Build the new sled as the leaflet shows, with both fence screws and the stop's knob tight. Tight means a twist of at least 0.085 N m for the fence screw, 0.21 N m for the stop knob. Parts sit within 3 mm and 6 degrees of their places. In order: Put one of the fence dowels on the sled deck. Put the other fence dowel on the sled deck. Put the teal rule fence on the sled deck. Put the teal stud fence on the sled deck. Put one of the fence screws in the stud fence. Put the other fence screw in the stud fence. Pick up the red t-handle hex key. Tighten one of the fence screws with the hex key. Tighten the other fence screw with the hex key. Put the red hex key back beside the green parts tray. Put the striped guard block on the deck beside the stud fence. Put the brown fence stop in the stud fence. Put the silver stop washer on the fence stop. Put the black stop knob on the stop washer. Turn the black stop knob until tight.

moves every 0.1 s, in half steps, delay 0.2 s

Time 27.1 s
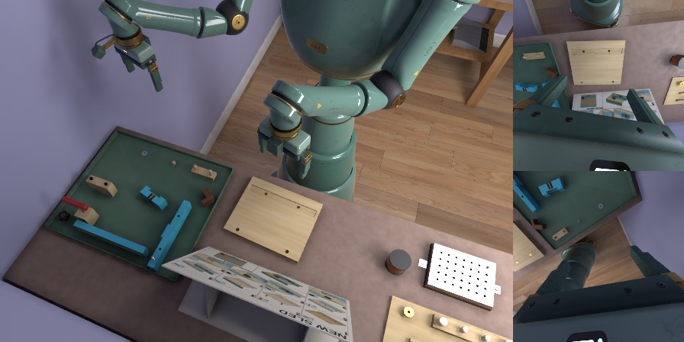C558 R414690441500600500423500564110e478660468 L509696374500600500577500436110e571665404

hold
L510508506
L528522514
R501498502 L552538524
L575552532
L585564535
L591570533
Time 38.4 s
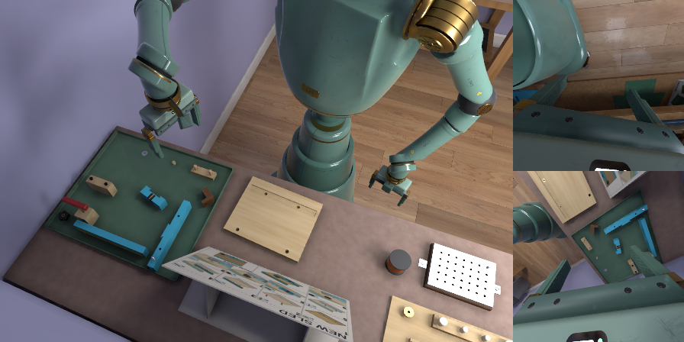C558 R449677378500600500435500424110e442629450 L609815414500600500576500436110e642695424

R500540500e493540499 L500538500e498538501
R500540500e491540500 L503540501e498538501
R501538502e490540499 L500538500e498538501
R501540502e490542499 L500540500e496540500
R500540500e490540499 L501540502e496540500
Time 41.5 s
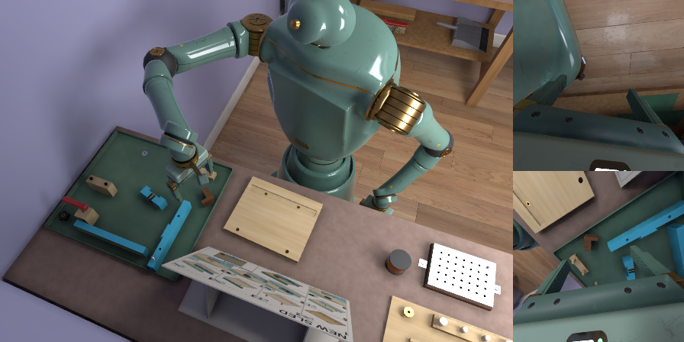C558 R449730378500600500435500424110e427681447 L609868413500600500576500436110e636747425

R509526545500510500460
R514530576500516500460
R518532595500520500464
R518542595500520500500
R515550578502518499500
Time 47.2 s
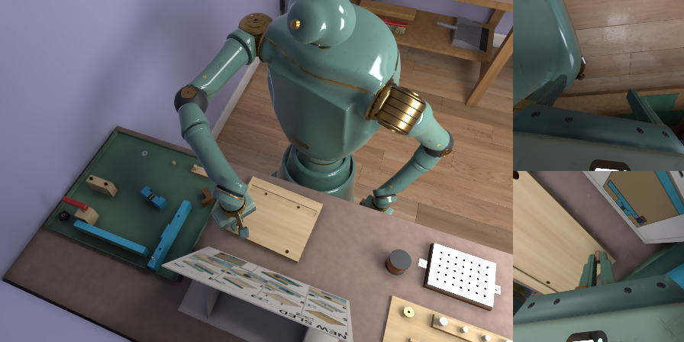C558 R477756357499600500417500444008e448695423 L609869413500600500576500436110e636747425

R500508500
R500506500
R500504500
hold
hold
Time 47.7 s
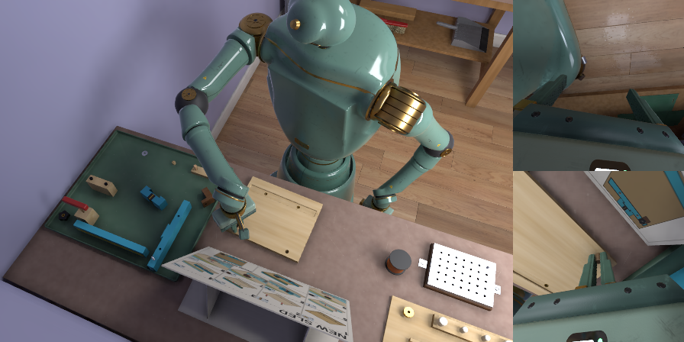C558 R477758357499600500417499444008e448696423 L609869413500600500576500436110e636747425

R500502500500500500514
hold
hold
hold
R501486502
R501464502
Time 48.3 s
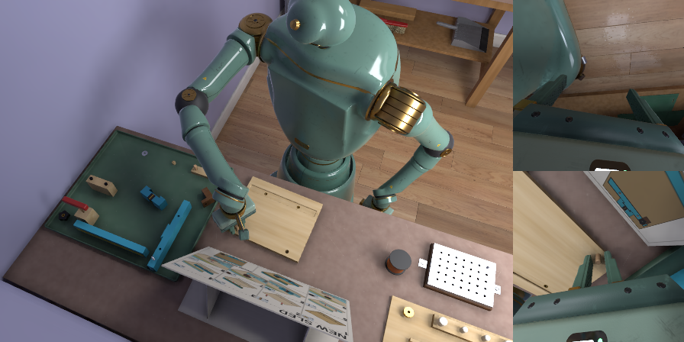C558 R477758357499600500417500444022e448696423 L609869413500600500576500436110e636747425

R488450516499508498500
R468450542501524497500
R451458568502536499503
R439472588500546500500
R435484597500552500500
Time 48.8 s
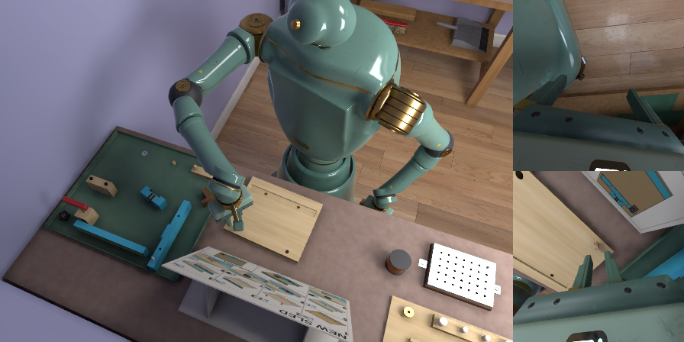C558 R473748363500600500411500454024e439687431 L609869413500600500576500436110e636747425

R431490599502552499500
R430494597504552498500
R430502597502552499500
R434506595502550499500
R436506592502548499500
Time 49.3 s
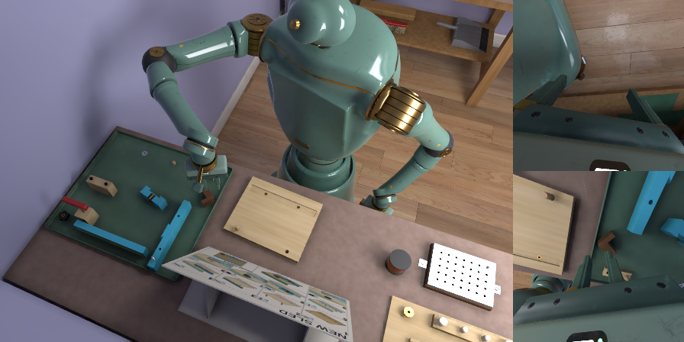C558 R456745387500600499400500496025e424682452 L609869413500600500576500436110e636747425

R448508576503540501500
R465510553503528501500
R481508528502516499500
R492504511
R497502504503502501500
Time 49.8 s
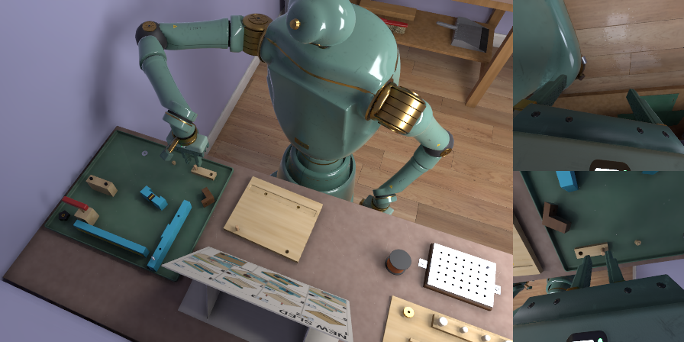C558 R442747409500600499406500535025e416681476 L609869413500600500576500436110e636747425

R501500502
R501500502500500500500
hold
R500498500
hold
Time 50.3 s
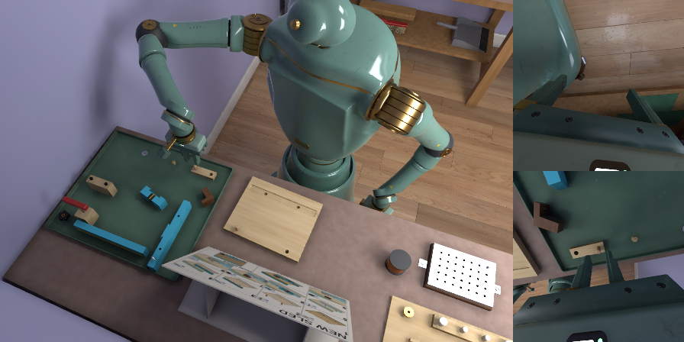C558 R441747410500600500407500538025e416681478 L609869413500600500576500436110e636747425

hold
R500498500
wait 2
R502516504
R503532505501500502500
R503536505
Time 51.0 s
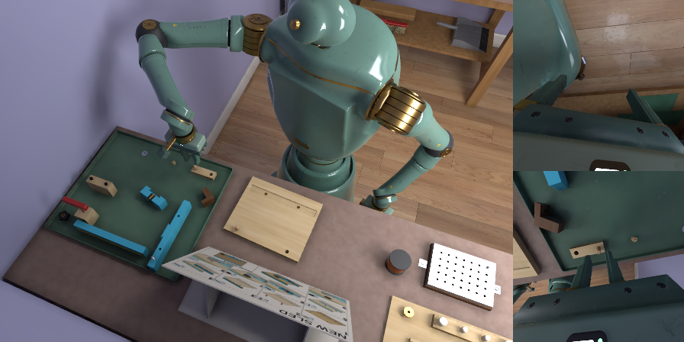C558 R441747410500600500407500537025e416681478 L609869413500600500576500436110e636747425

R504532503
R502530504
R501524502
R501514502
hold
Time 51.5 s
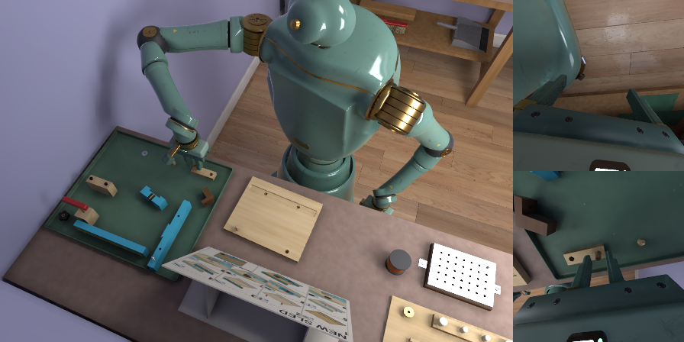C558 R441757411500600500407500537025e416686477 L609869413500600500576500436110e636747425

hold
R500498500500500500474
hold
hold
hold
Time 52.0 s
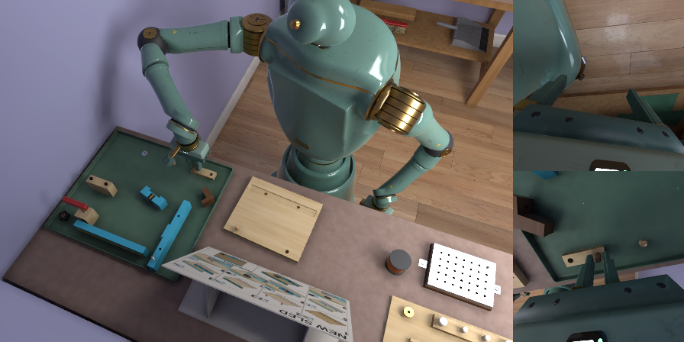C558 R441758411500600500407499537009e416687477 L609869413500600500576500436110e636747425

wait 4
R501500502
hold
R498500501
hold
hold
R501492502
R501484502
R503476501
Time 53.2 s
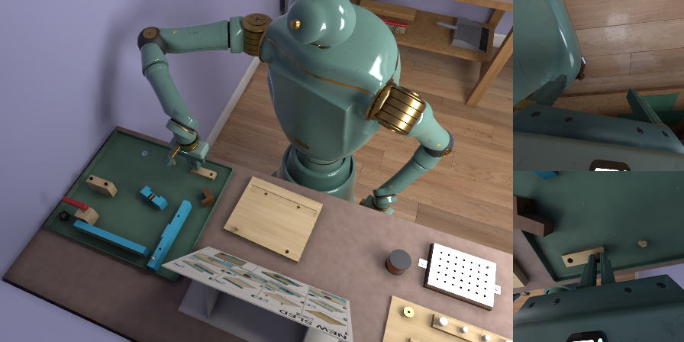C558 R441758411500600500407500537008e416687477 L609869413500600500576500436110e636747425

R502470499
R502466499
R500466500
R501474502
R501482502
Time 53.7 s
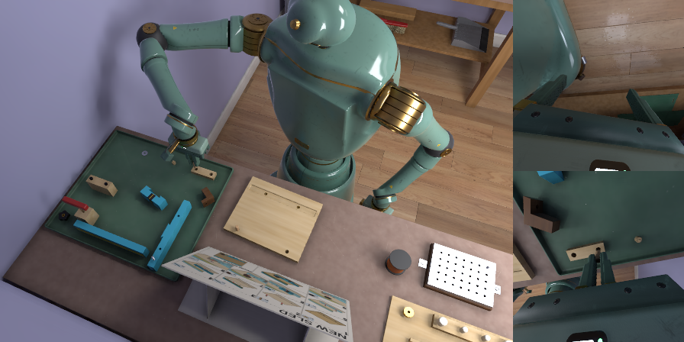C558 R442750411499600500407499537008e416682478 L609869413500600500576500436110e636747425

R500490500
hold
hold
hold
B500499503
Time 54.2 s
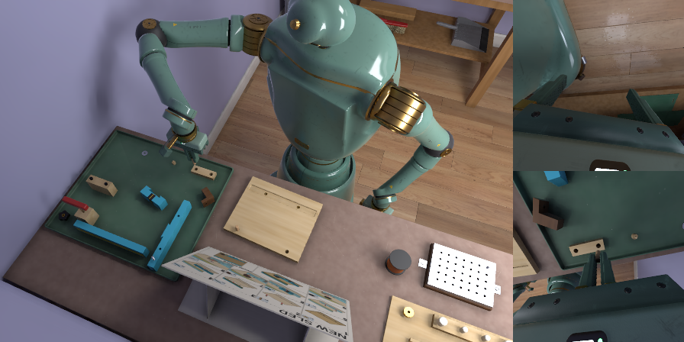C558 R442747411500600500407499537008e416681478 L609869413500600500576500436110e636747425

B499495513
B499490527
B499485541
B499480552
B498477561
B498475568
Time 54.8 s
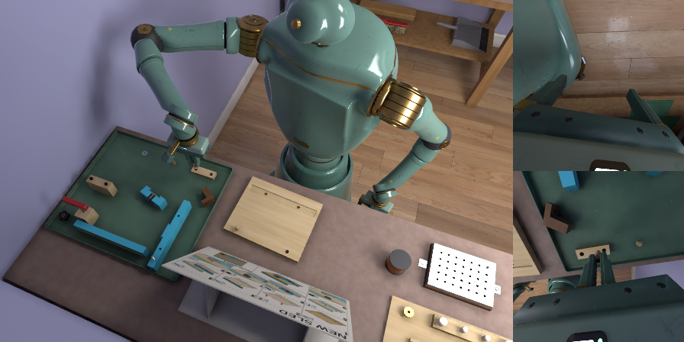C558 R443747406499600500405499530008e413681470 L610869421500600500581500442110e636747434

R501498502 B499474571
B499473571
B498474569
B498477563
B499480554
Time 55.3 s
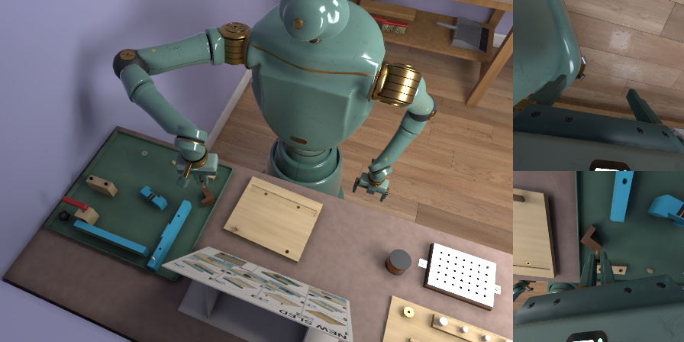C558 R453747386499600500400499502008e405681437 L609869448500600500594500467110e629747471

B499484543
B499489529
B499494515
hold
hold
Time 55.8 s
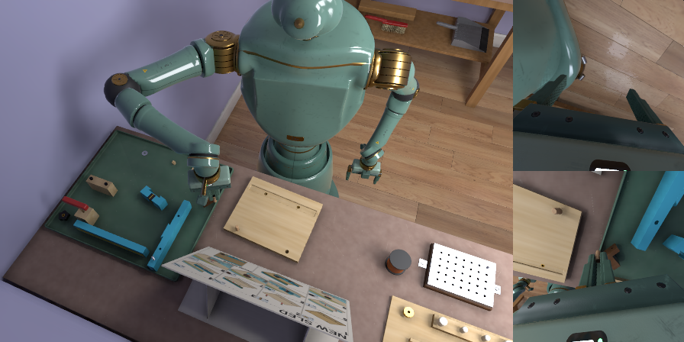C558 R461747377499600500401500486008e405681422 L605868462501600500598500482110e622747486

R502498499500502500500 B500500500
R514492492500508500500
R532488483500518500500
R555486468500532500500
R572488456499544498500
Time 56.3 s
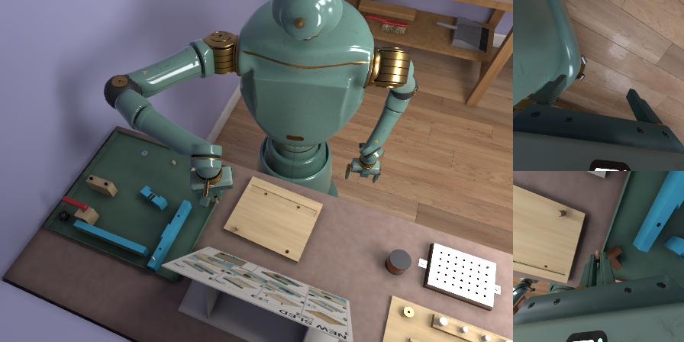C558 R463746375499600500401499490008e408679418 L604868463500600500599500483110e622747487

R582490446499550498500
R588494440499554498500
R591500437497556499500
R588504436497554499500
R588506436497554499500
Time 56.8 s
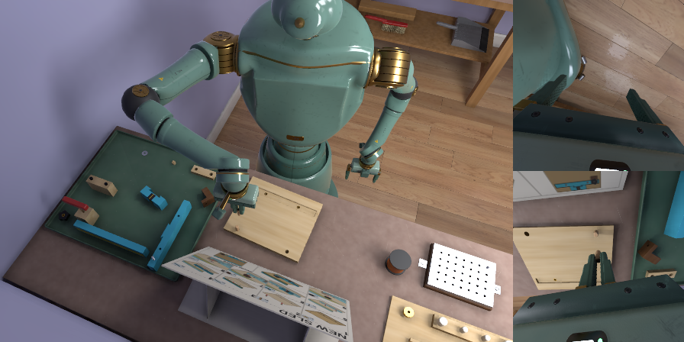C558 R484744361500600501406499534008e430674401 L604869463500600500599500483110e622747487

R587510439497554499500
R582518442497550499500
R573526446497546499500
R551528463497532499500
R528526485497518499500
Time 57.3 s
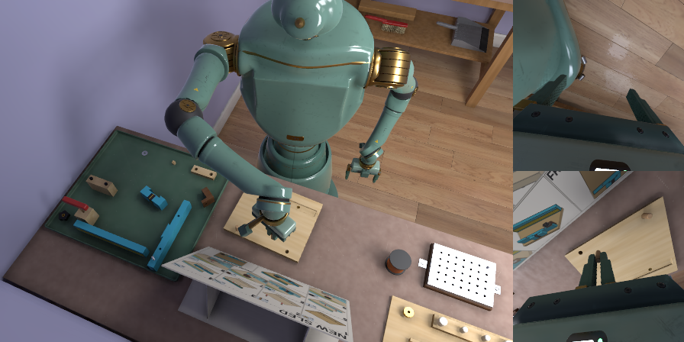C558 R505746345500600501431499572008e453676392 L604869463500600500599500483110e622747487

R511516494
R502506499
hold
hold
hold
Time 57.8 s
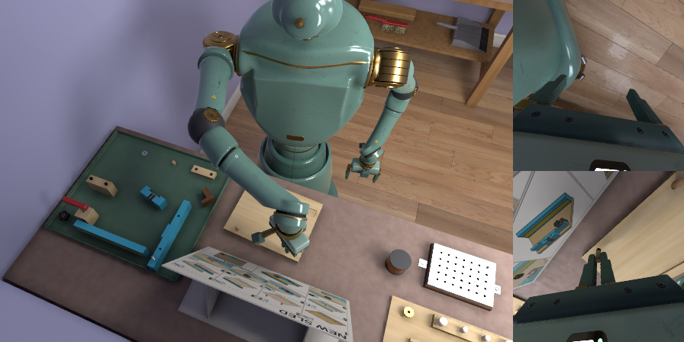C558 R513752340500600500444500583008e463680390 L604869463500600500599500483110e622747487

R500502500
R500506500
R501508502
R499508503
R498510501
R500510500502500499500
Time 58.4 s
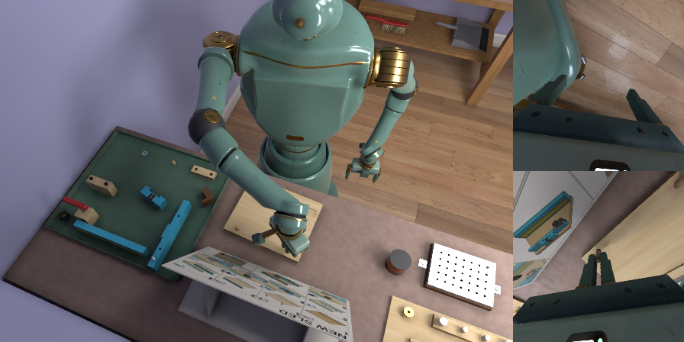C558 R513753340500600500444500583008e463681390 L604869463500600500599500483110e622747487

R501506502
R501504502
R500504500
R500506500
R500508500
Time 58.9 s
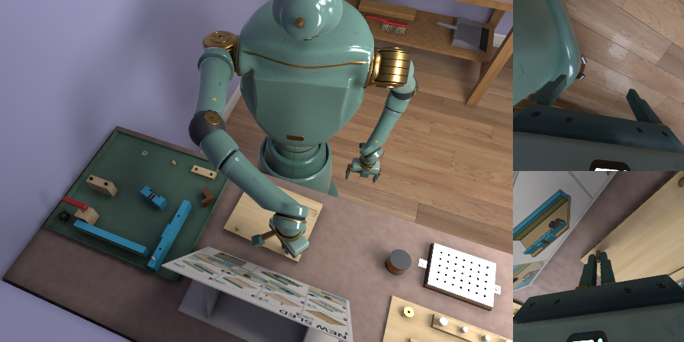C558 R513755340500600500444500583008e464682390 L604869463500600500599500483110e622747487

R500510500
R500514500
R500500500
hold
hold
hold
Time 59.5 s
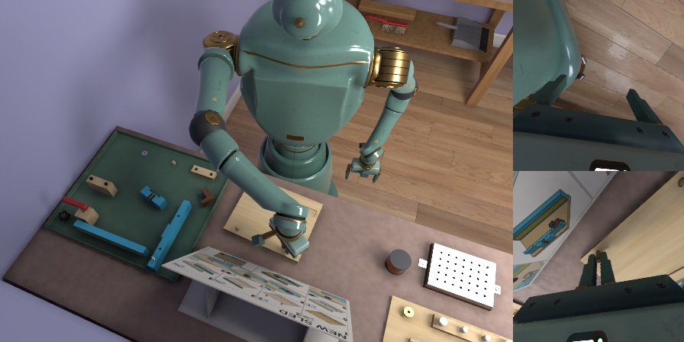C558 R513755340500600500444500583008e464683390 L604869463500600500599500483110e622747487

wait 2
R500498500
R501496502
R501496502498500501500
hold
R500500500
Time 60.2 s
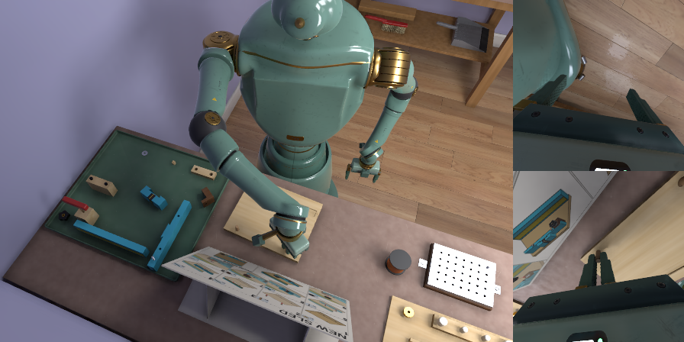C558 R513755340500600500444500583008e464682390 L604869463500600500599500483110e622747487

R500502500
R499504498
hold
R500502500
R501504502
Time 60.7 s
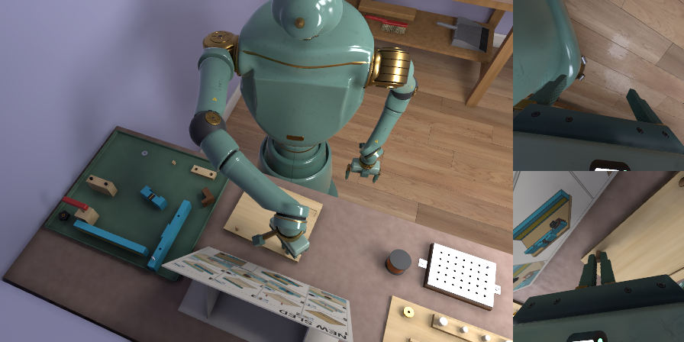C558 R513755340500600500444500583008e464682390 L604869463500600500599500483110e622747487

R500504504
hold
hold
R498504501
hold
R497506499
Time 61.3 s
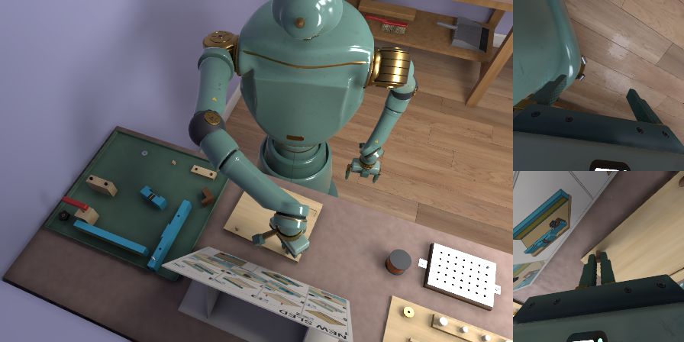C558 R513755340500600499444501583008e463682390 L604869463500600500599500483110e622747487

R500506500
R500508500
R498510501
R498512501
R500500500
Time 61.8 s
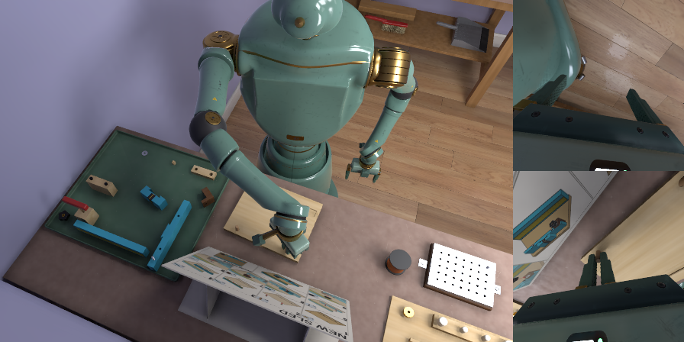C558 R513755340500600499444500583008e464682390 L604869463500600500599500483110e622747487

hold
hold
hold
hold
hold
R498500501
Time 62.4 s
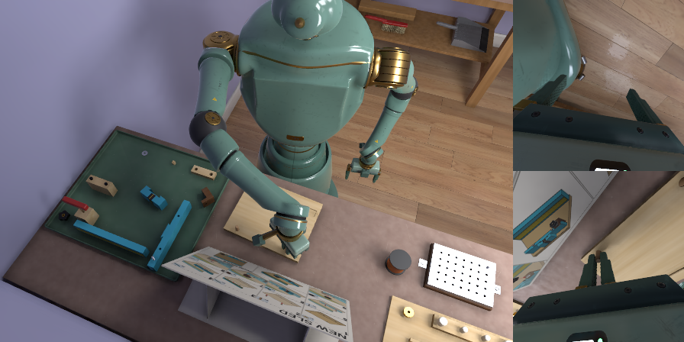C558 R513755340500600500444500583008e464682390 L604869463500600500599500483110e622747487

R499498503
R499496503
R498496501
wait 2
R500502500
hold
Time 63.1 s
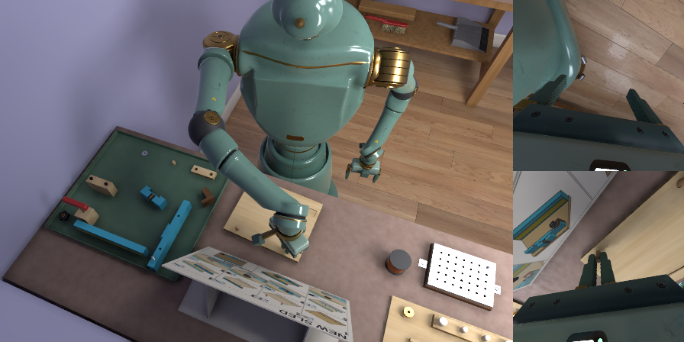C558 R513755340500600500444500583008e463682390 L604869463500600500599500483110e622747487

R498504501
R500502500
R501502502
R502504504
hold
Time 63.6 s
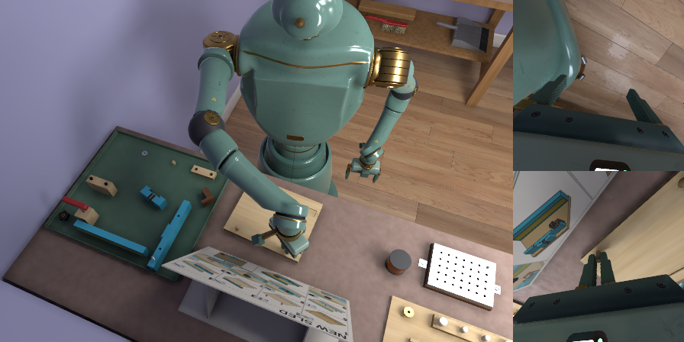C558 R513755340500600500444500583008e463682390 L604869463500600500599500483110e622747487

R499506503
hold
R498506501
R499506498
R500506500
hold
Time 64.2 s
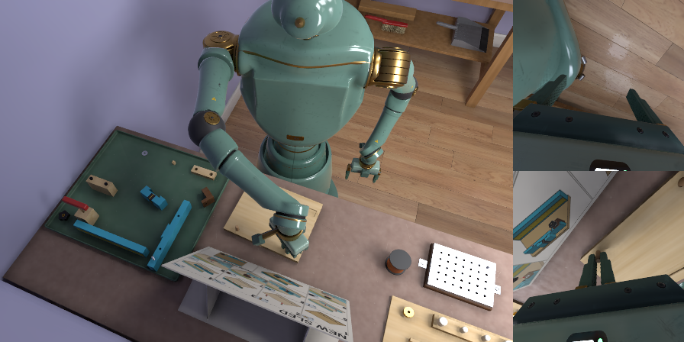C558 R513755340500600500444500583008e463682390 L604869463500600500599500483110e622747487

R500508500
R500510500
R500514500
R500500500
hold
hold
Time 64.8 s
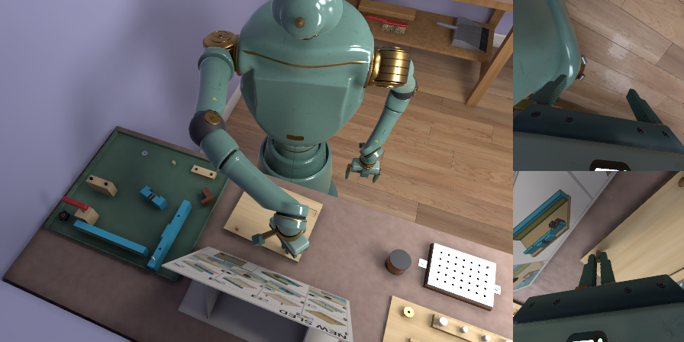C558 R513755340500600500444500583008e463682390 L604869463500600500599500483110e622747487

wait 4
R498502501
R498504501
R498506501
hold
hold
hold
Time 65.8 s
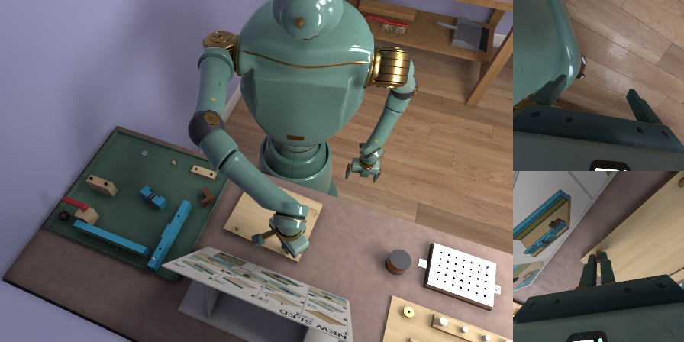C558 R513755340500600499444500583008e463682390 L604869463500600500599500483110e622747487

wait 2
R499506503
R501506502
R500506500
hold
R499506498
hold
R497506499
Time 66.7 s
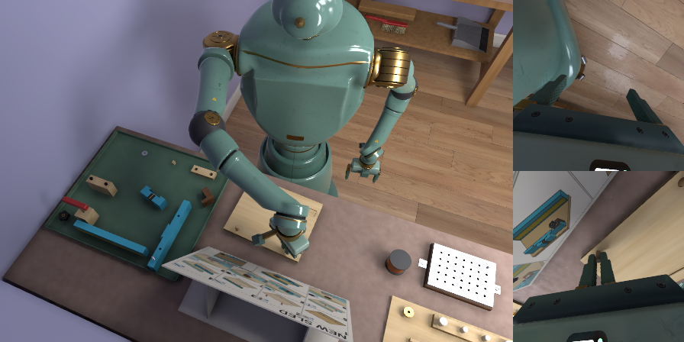C558 R513755340500600500444500583008e464683390 L604869463500600500599500483110e622747487

R496506497
R496506500
hold
R495506503
R497506504
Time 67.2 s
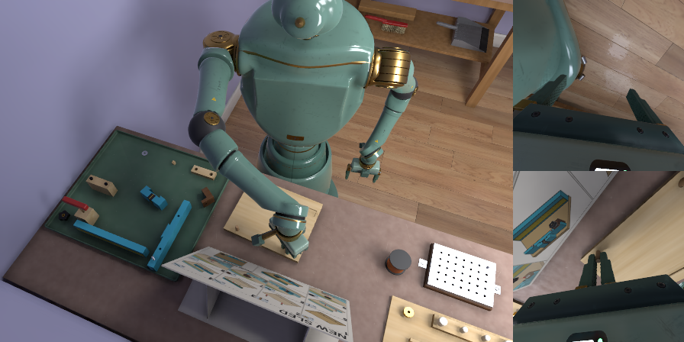C558 R513755340500600499444501583008e463683390 L604869463500600500599500483110e622747487

R498506505
hold
R499506507
R501508506
R502506504
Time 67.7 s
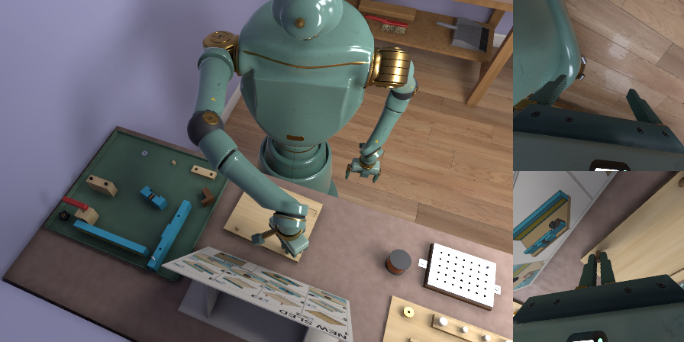C558 R513755340500600499444501583008e463682390 L604869463500600500599500483110e622747487

R498504501
R496506502
hold
R498502501
R500504500
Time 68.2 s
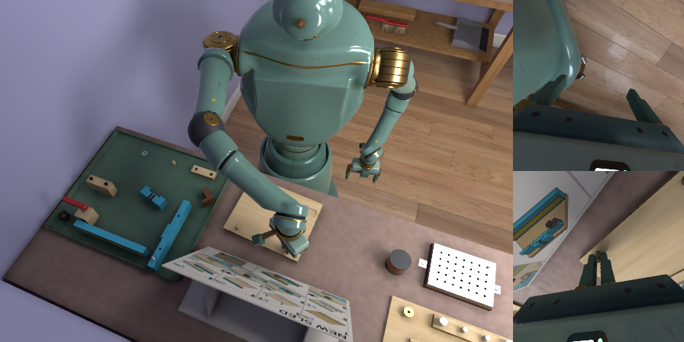C558 R513756341500600499444500583008e463683390 L604869463500600500599500483110e622747487

R500504500
R500504500
R500504500
R501506502
R501506502
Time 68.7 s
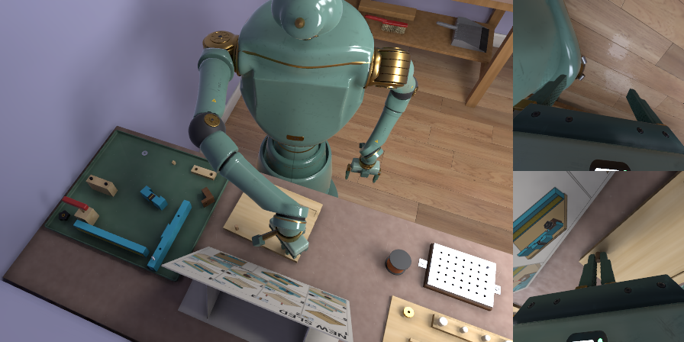C558 R513757340500600500444500583008e463684390 L604869463500600500599500483110e622747487

R500506500
R500508500502500499500
R500510500
hold
R499508503
